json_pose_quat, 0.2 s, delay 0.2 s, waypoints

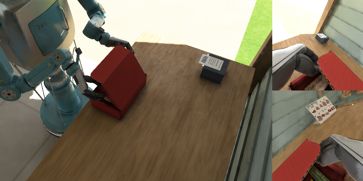R 488 -139 934, 78 41 -46, 35 -91 -22, 9, tips 16 44 122, 22 69 126, 4 67 124. L 504 66 932, 71 -53 -46, -49 -85 22, 5, tips 14 -43 123, 21 -63 126, 4 -63 124. Base. Camera 854 -567 1689, -26 52 -81, 90 43 0
{"right": {"position": [0.488, -0.139, 0.934], "rotation": [0.185, -0.849, -0.102, -0.484], "gripper": 0.009, "thumb": [0.016, 0.044, 0.122], "index": [0.022, 0.069, 0.126], "middle": [0.004, 0.067, 0.124]}, "left": {"position": [0.504, 0.066, 0.932], "rotation": [0.222, 0.839, -0.167, 0.468], "gripper": 0.005, "thumb": [0.014, -0.043, 0.123], "index": [0.021, -0.063, 0.126], "middle": [0.004, -0.063, 0.124]}, "base": [0.000, 0.000, 0.000]}

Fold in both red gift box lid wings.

{"right": {"position": [0.488, -0.134, 0.932], "rotation": [0.195, -0.853, -0.105, -0.472], "gripper": 0.001, "thumb": [0.016, 0.048, 0.121], "index": [0.021, 0.054, 0.123]}, "left": {"position": [0.504, 0.061, 0.930], "rotation": [0.231, 0.839, -0.173, 0.462], "gripper": 0.000, "thumb": [0.017, -0.050, 0.121], "index": [0.020, -0.050, 0.122], "middle": [0.004, -0.061, 0.124]}}
